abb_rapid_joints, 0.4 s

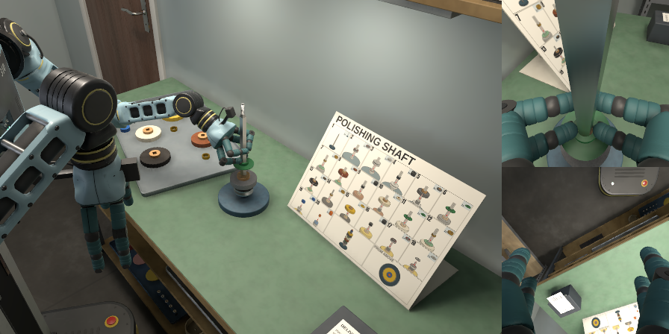R joints 49 82 -22 127 -77 115 135, 339 -333 352, 0 0 -100, 0 100 0, 112, tips 19 -66 131, 19 66 131, -19 66 131, -19 -66 131. L joints 24 15 -23 88 45 -49 65, 632 72 158, 65 -56 -51, -66 -75 0, 1, tips 19 9 106, 19 -8 106, -19 -15 109, -19 15 109. Torso joints 744. Base. Camera 453 -816 812, 16 78 -60, 98 -20 0
T_ROB_R: MoveAbsJ [48.9,81.9,-21.5,127.5,-76.8,115.0,135.2], vmax, fine, tool0;
T_ROB_R: g_MoveTo 111.7;
T_ROB_R: Set_thumb [18.6,-65.9,131.2];
T_ROB_R: Set_index [18.6,65.7,131.2];
T_ROB_R: Set_middle [-18.6,65.7,131.2];
T_ROB_R: Set_ring [-18.6,-65.7,131.2];
T_ROB_L: MoveAbsJ [24.2,15.4,-22.5,87.9,45.3,-48.7,65.0], vmax, fine, tool0;
T_ROB_L: g_MoveTo 1.1;
T_ROB_L: Set_thumb [18.6,8.8,106.3];
T_ROB_L: Set_index [18.6,-8.5,105.7];
T_ROB_L: Set_middle [-18.6,-15.1,109.2];
T_ROB_L: Set_ring [-18.6,15.4,109.0];
Set_torso [743.7];
Set_base [0.0,0.0,0.0];

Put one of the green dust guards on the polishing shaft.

T_ROB_R: MoveAbsJ [48.9,81.8,-21.5,127.4,-76.8,115.1,135.2], vmax, fine, tool0;
T_ROB_L: MoveAbsJ [22.9,15.4,-24.4,82.8,47.7,-42.7,60.9], vmax, fine, tool0;
T_ROB_L: g_MoveTo 0.0;
T_ROB_L: Set_thumb [18.6,8.6,106.0];
T_ROB_L: Set_index [18.6,-8.2,105.2];
T_ROB_L: Set_middle [-18.6,-7.4,104.5];
T_ROB_L: Set_ring [-18.6,8.2,104.7];
Set_base [-0.2,0.1,0.0];
